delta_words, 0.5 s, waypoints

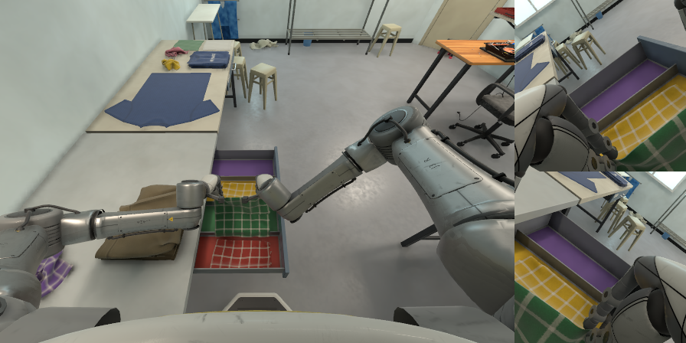R 14 688 420, -5 100 5, -9 -5 99, 0, tips 17 41 135, 26 55 136, 6 55 135, -11 51 132. L -160 687 419, 7 100 5, -9 5 -99, 0, tips 17 -41 136, 26 -53 135, 6 -55 136, -11 -51 132. Base. Head 0 52. Camera 1551, 0 79 62, 100 0 0

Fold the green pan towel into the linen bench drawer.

R left 1 down 28 away 28 tipaway 2 open 1t503520492i496488495m500495498r500501500 L down 30 away 28 tipaway 2t503476492i496510496m500506497r500499500 B500500499 E498501
